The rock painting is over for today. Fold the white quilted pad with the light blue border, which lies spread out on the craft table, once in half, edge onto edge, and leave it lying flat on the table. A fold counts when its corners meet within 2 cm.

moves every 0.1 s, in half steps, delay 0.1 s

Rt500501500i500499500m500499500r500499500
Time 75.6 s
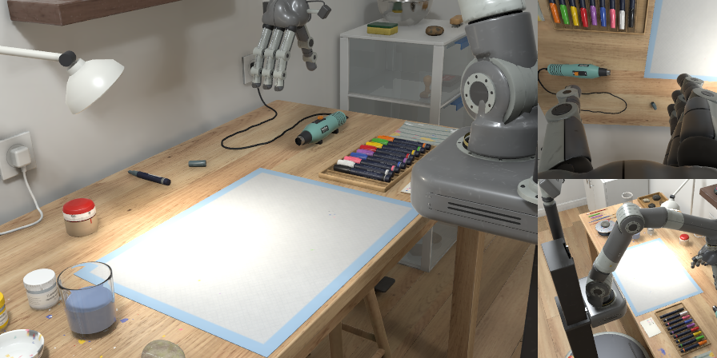C523 R509590617500600500443500418152t500408676i530590678m500590678r470590678e575488552

R505506491t500509500i500491500m500491500r500491500
R511516476t500512500i500488500m500488500r500488500
R516524459t500510499i500489499m500489499r500489499
R520534446t500508499i500490499m500490499r500490499
R523542436t500507500i500489500m500489500r500489500
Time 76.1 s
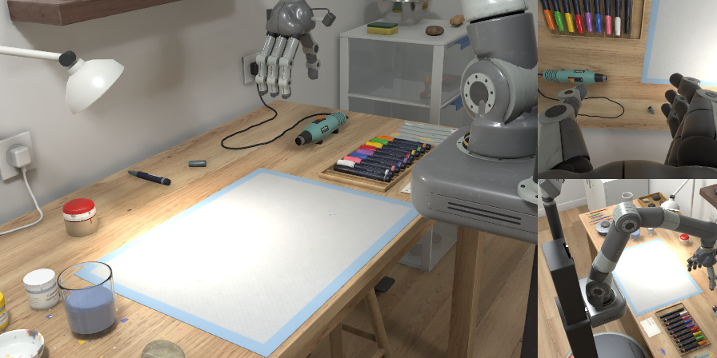C523 R511594610500600500443500418133t500420676i530576678m500576678r470576678e577486549

R528548427t500507500i500488500m500488500r500488500
R529552423t500507500i500488500m500488500r500488500
R527556423t500508499i500488500m500488500r500488500
R525560424t500508499i500488500m500488500r500488500
R524560426t500509500i500488500m500488500r500488500
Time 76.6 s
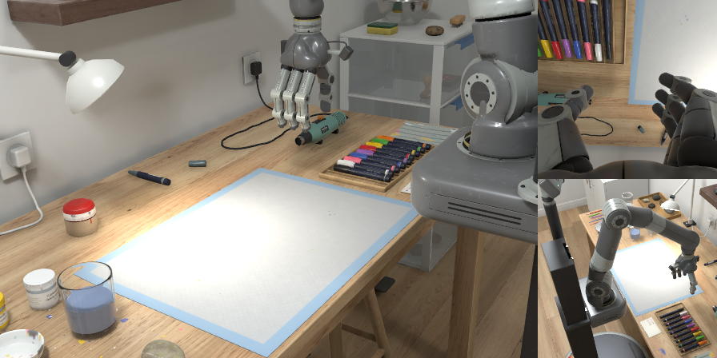C523 R519608590500600500443500418104t500431676i530558678m500558678r470558678e581483539

R523560430t500510500i500488500m500488500r500488500
R521562435t500511500i500488500m500488500r500488500
R515558448t500511500i500489500m500489500r500489500
R512550460t500511500i500495500m500495500r500495500
R510540472t500511500i500496500m500496500r500496500
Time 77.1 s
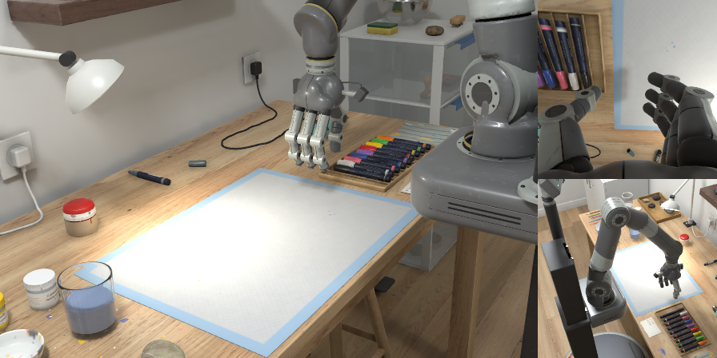C523 R524625573500600500443500418072t500445676i530540678m500540678r470540678e580482537

R508532481t500512500i500498500m500498500r500498500
R503520488t500501500i500499500m500499500r500499500
Rt500508499i500495499m500495499r500495499
R500500500t500504500i500499500m500499500r500499500
Rt500505500i500501500m500501500r500501500
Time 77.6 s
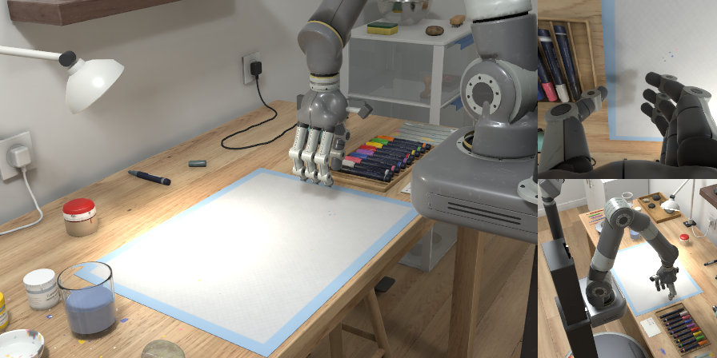C523 R525631569500600500443500418057t500456676i530536678m500536678r470536678e577483539

hold
R502512501t500502500i500501500m500501500r500501500
R504530501
R504540501
R502536501
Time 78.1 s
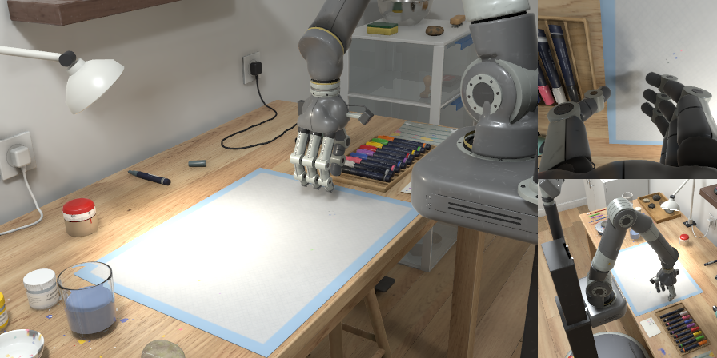C523 R526635570500600500443500418055t500459676i530538678m500538678r470538678e575484542

R504526499
R504518499500502500500
R502510501
R500506500
hold
hold
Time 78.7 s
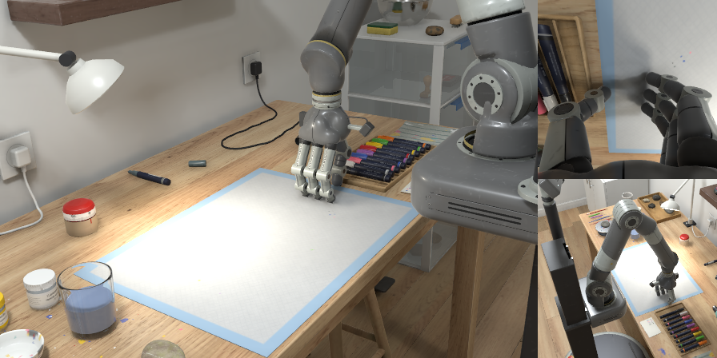C523 R526640570500600500443500418055t500460676i530538678m500538678r470538678e572487546

hold
R500508500t500504500i500497500m500497500r500497500
Rt500505500i500496500m500496500r500496500
Ri500496500
Rt500505500i500496500m500496500r500496500
Rt500505500i500496500m500496500r500496500
Rt500505500i500496500m500496500r500496500
Rt500505500i500496500m500496500r500496500
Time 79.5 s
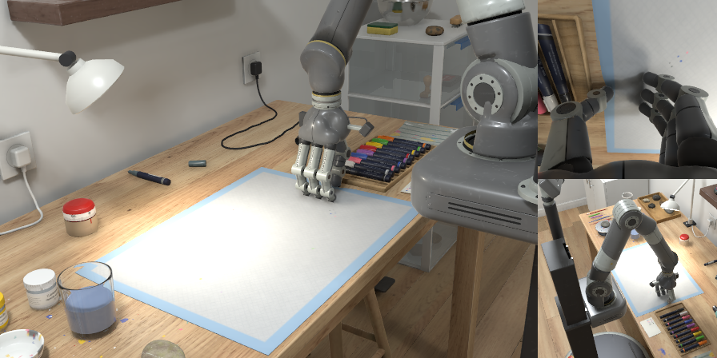C523 R526640570500600500443500418045t500464676i530532678m500533678r470533678e571487546

Rt500505500i500496500m500496500r500496500
Rt500505500i500496500m500496500r500496500
Rt500505500i500496501m500496501r500496501
Ri500496501
Rt500504500i500496500m500496500r500496500
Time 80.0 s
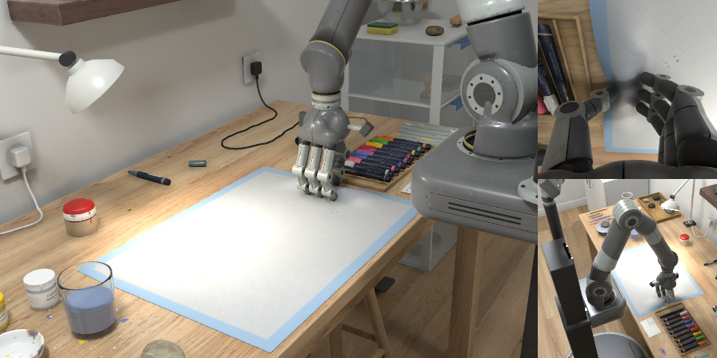C523 R526640570500600500443500418034t500470676i530527678m500527678r470528678e571487546

Rt500504500i500495500m500495500r500495500
Rt500504500i500495500
Rt500504500i500496500m500496500r500496500
Rt500504500i500496500m500496500r500496500
R502508501t500504500i500496500m500496500r500496500
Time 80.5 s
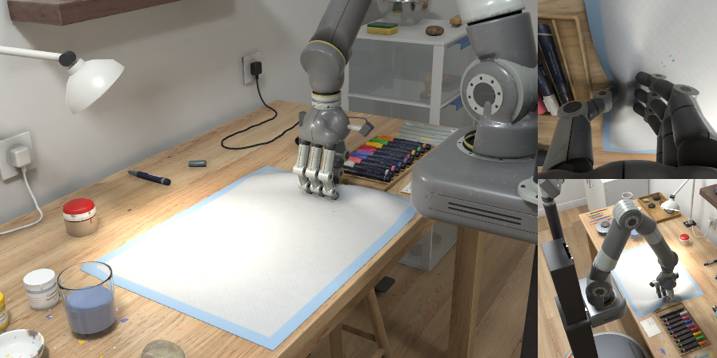C523 R526640570500600500443500418023t500475675i530521678m500521678r470522678e571487546

Ri500496501m500496501r500496501
Rt500503501i500496501m500496501r500496501
Rt500503500i500496500m500496500r500496500
Rt500504500i500496500m500496500r500495500
Rt500504500m500497500
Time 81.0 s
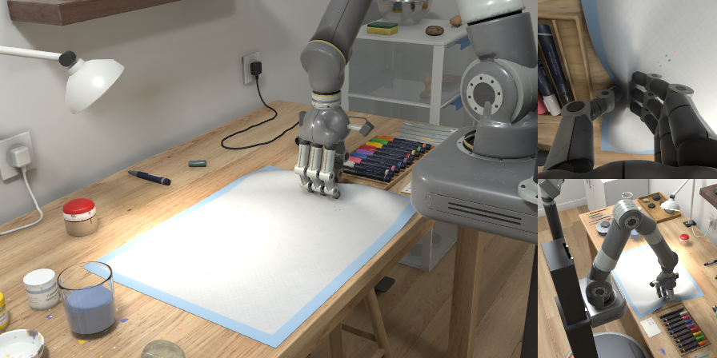C523 R526640570500600500443500418013t500479675i530515678m500515678r470515678e572487546

hold
Rt500504500
hold
Rt500508497i500496498m500496498r500496498
Rt500516493i500490497m500490497r500490497
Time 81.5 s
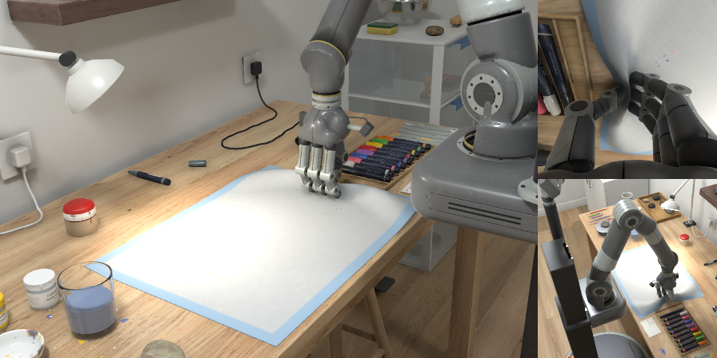C523 R526640570500600500443500418006t500484675i530513678m500513678r470512678e571487546

Rt500518491i500489496m500489496r500489496
Rt500514493i500493497m500490497r500493497
Rt500512495i500497499m500491498r500497499
R500504500t500509496i500500501m500492498r500501501
R501492498t500507497i500501501m500493498r500502501
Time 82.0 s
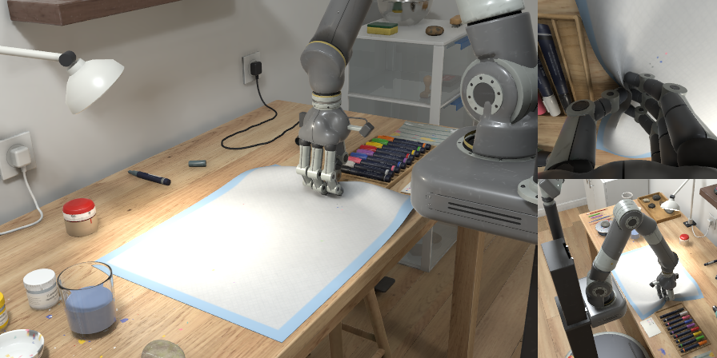C523 R526641570500600500443500418000t500488673i530503674m500512677r470503674e571487546

R501478498t500506498i500502501m500494499r500502501
R497458495t500504499i500502501m500494499r500502502
R492444491t500503499i500503501m500495499r500502501
R486430483t500502499i500502501r500502501
R483420474t500501500i500502501m500496499r500502501
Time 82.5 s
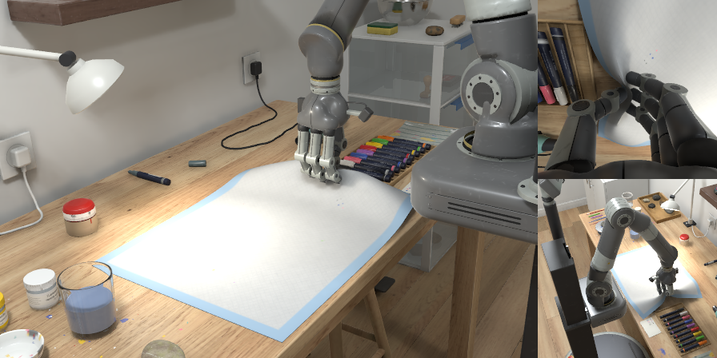C523 R525630568500600500443500418001t500488674i530506676m500512678r470506676e577484540

R475416463t500500501i500502501m500497499r500502501
R468416455t500499501r500502501
R462422447m500497500
R458428439i500501501
R452436431
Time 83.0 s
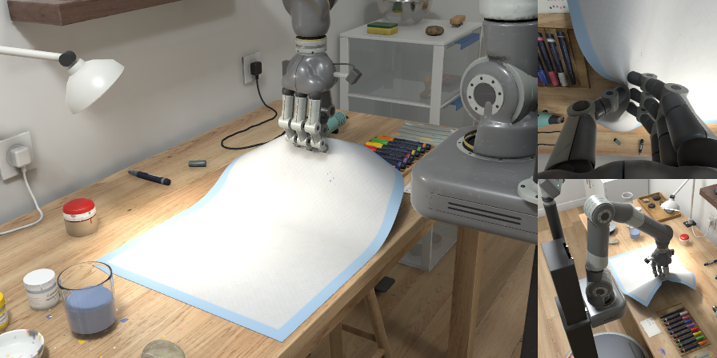C523 R518610558500600501443500418002t500486675i530508677m500511678r470508677e587479523

R448446428
R446460428
R447470426
R453480434
R462488447
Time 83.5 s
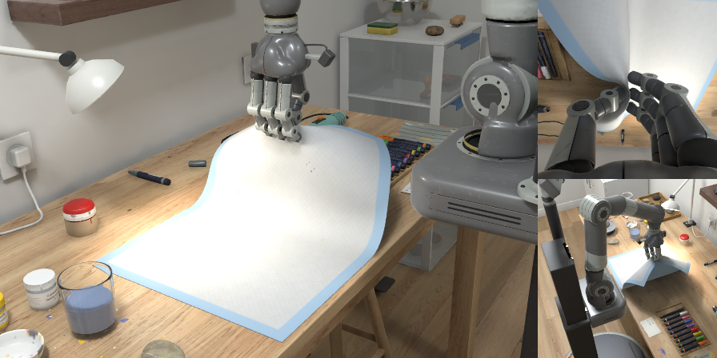C523 R504596539500600500443501418002t500486676i530509678m500510679r470508677e588479519

R479496471
R495498490t500499500
hold
hold
Rt500501500
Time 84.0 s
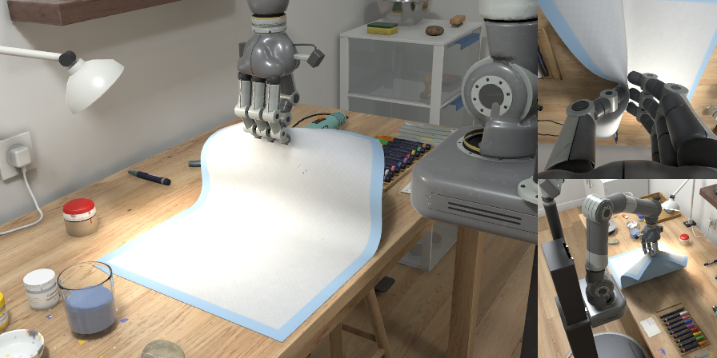C523 R499595531500600500443500418002t500484676i530509678m500510679r470508677e586479520

R495502496
R482506478
R467510457
R457518441
R453526434
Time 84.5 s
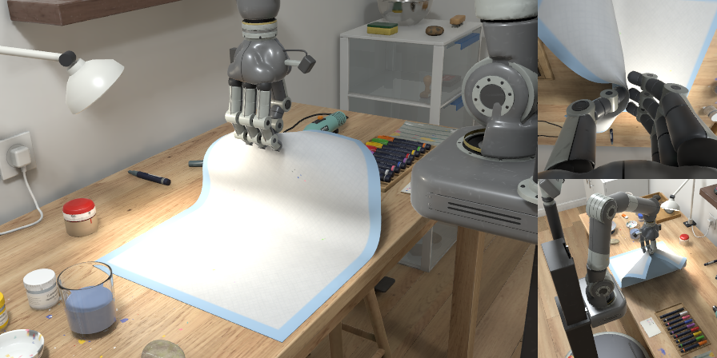C523 R494596525500600500443500418002t500485676i530509678m500510679r470508677e582480522

R450536431
R451544433
R454554436
R457560441
R460568444
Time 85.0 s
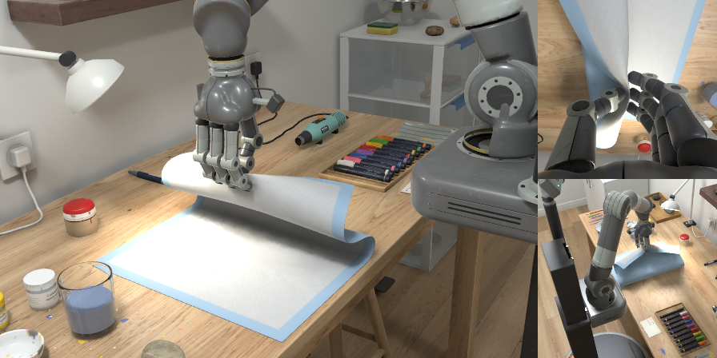C523 R481608506501600500443501418002t500485676i530509678m500510679r470508677e563485528

R466572452
R472572460
R478568470
R485558479
R491548487
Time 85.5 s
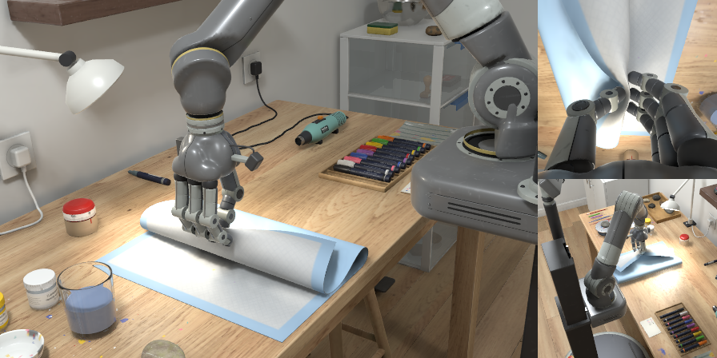C523 R473626496501600500442501418002t500485676i530509678m500510679r470508677e544496528

R493534494
R497524497
hold
hold
hold
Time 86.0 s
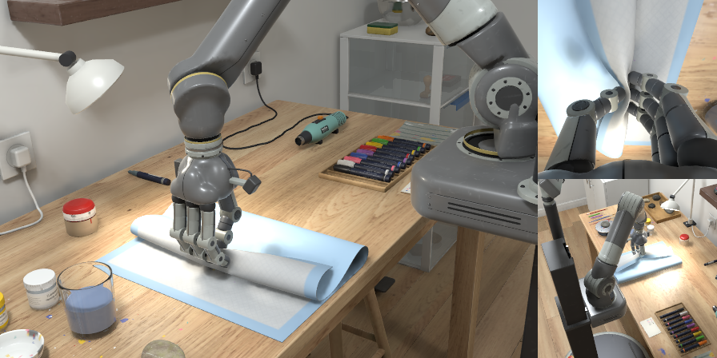C523 R472635493500600500443500418002t500485676i530509678m500510679r470508677e538500527

hold
R497500497
R494500492m500499499
Rt500497500i500505501m500504500r500505501
R499500498t500490500i500513501m500512500r500514501
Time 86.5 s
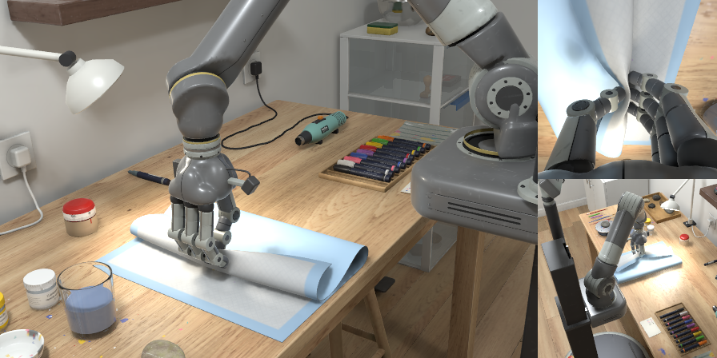C523 R471634492500600500443500418002t500485676i530509678m500510678r470509678e537500527

Rt500485500i500518500m500517500r500518500
Rm500514500r500515500
Ri500509500
Ri500504500
hold
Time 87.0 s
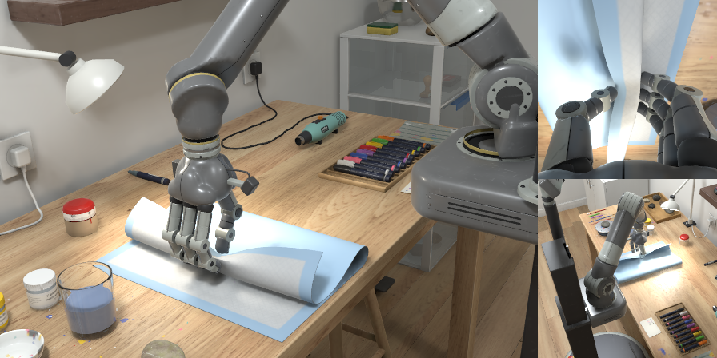C523 R471634492500600500443500418034t500470676i530528678m500527678r470528678e537500526

R500498500
R500488500
R500476500
R499464498
R497458495
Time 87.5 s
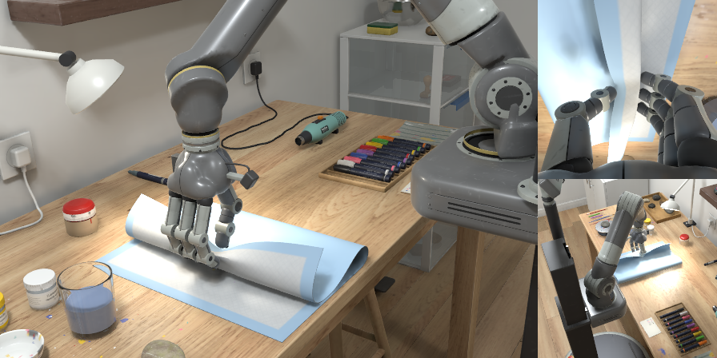C523 R471632492500600500443500418035t500470676i530529678m500528678r470528678e539499526

R493452489
R488452484
R483462478
R484476476
R490490485
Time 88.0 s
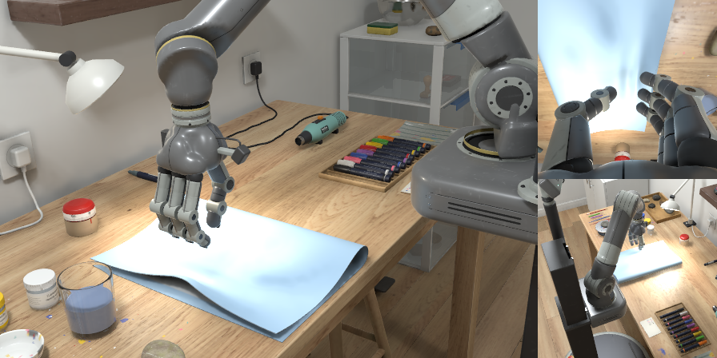C523 R469620489500600500443500418035t500470676i530529678m500528678r470528678e543496525

hold
R500500500
hold
R500506500
R500530500
R498558499e469524505
